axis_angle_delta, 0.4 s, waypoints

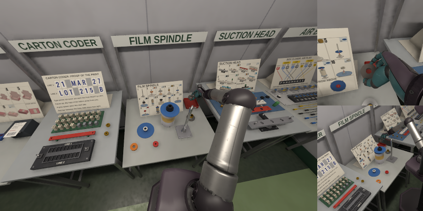R 759 34 172, 5 55 -84, 100 -10 -1, 33, tips 14 14 124, 15 80 126, 6 45 63, -10 43 56, -22 42 51. Base. Head 13 48. Camera 20 171 827, 65 15 -74, 22 -98 0

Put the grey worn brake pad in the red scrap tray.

position: 7.1 -0.3 -10.2; rotation: -0.07 -0.25 -0.97 2.0; gripper: 1.8; thumb: 0.1 1.9 -0.3; index: 0.2 -1.8 -0.3; middle: 0.0 -0.1 0.1; ring: 0.0 0.0 0.0; little: 0.0 0.0 0.1
base: 0.0 0.0 0.0
head: -0.1 0.0
